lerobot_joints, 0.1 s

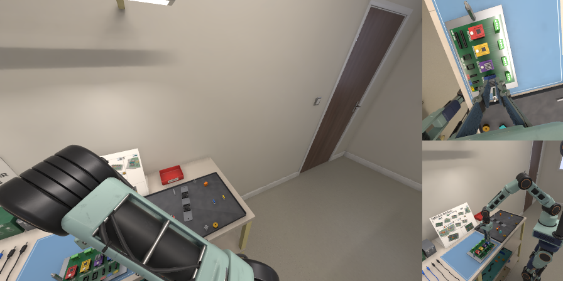R joints -52 45 -14 94 14 42 122, 429 353 71, 0 0 -100, 100 -1 0, 15. Torso joints 440. Base. Camera 1 96 741, 78 -38 -51, -44 -90 0
{"j1.pos": -51.8, "j2.pos": 44.9, "j3.pos": -14.1, "j4.pos": 94.4, "j5.pos": 14.4, "j6.pos": 42.4, "j7.pos": 121.6, "grip.pos": 11, "t1.pos": 440.3, "forward.pos": 0.0, "left.pos": 0.0, "turn_left.pos": 0.0}

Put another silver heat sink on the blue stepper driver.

{"j1.pos": -51.8, "j2.pos": 45.4, "j3.pos": -13.9, "j4.pos": 94.9, "j5.pos": 14.6, "j6.pos": 41.1, "j7.pos": 121.5, "grip.pos": 0, "t1.pos": 440.4, "forward.pos": 0.1, "left.pos": 0.1, "turn_left.pos": 0.0}
